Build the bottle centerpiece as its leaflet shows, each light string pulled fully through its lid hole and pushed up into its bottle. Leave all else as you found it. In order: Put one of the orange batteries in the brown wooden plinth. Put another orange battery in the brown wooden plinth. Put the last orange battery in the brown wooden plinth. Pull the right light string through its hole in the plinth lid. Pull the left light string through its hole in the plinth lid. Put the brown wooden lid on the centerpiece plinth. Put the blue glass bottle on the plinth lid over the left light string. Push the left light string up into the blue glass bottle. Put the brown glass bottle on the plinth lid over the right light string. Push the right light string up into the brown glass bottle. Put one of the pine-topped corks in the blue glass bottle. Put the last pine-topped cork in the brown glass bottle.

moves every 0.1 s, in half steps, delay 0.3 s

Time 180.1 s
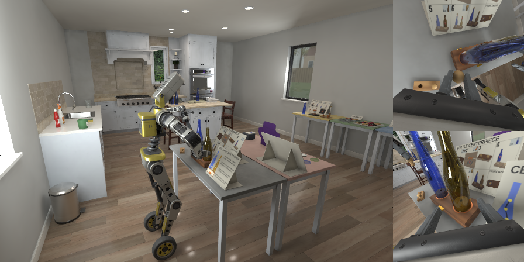C515 R514654647529529591595500470086e492593541 L487623734538587470483475405026e400593776

L526394450513520500500
L522396453521510499500
L521406455527502499500e593420476
L526438459528496498500e567416475
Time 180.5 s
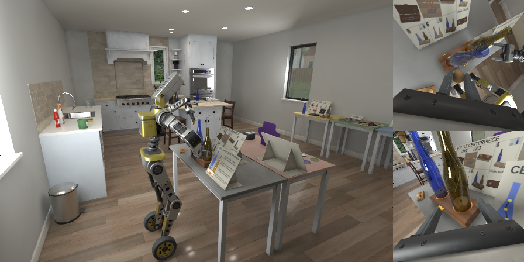C515 R514654647529529591595500470086e492593541 L493603724533588466465478409026e418593775

L526468468524492496500e544432477
L517488484513494495500e522464486
L504496495e504490497
hold
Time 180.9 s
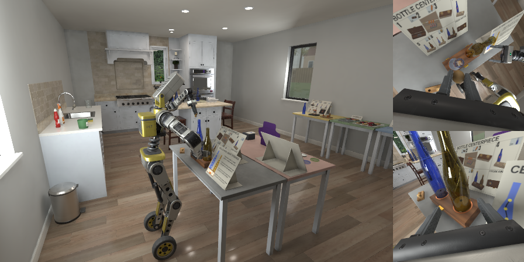C515 R514654647529529591595500470086e492593541 L498586713534593486465499406026e441574768

hold
hold
hold
hold
